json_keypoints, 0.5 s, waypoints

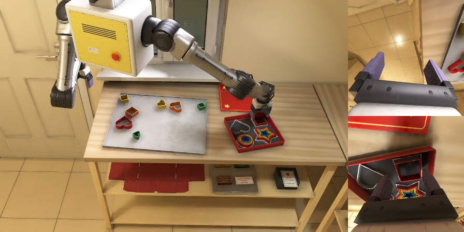R 339 -645 65, 0 -1 -100, 59 -81 1, 71. L 111 323 148, 0 0 -100, 0 -100 0, 94. Base. Camera -1067 -747 1319, 66 29 -69, 40 -92 0
{"right": {"points": [339.1, -644.5, 185.0, 312.3, -608.4, 64.7, 365.8, -682.4, 65.2]}, "left": {"points": [111.1, 323.4, 267.9, 111.2, 266.3, 147.9, 111.2, 380.3, 147.8]}, "base": [0.0, 0.0, 0.000]}

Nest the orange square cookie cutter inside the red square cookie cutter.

{"right": {"points": [299.0, -522.0, 201.0, 279.3, -482.9, 80.9, 317.9, -562.3, 81.1]}, "left": {"points": [111.2, 323.8, 268.2, 111.2, 266.8, 148.2, 111.2, 380.8, 148.2]}}
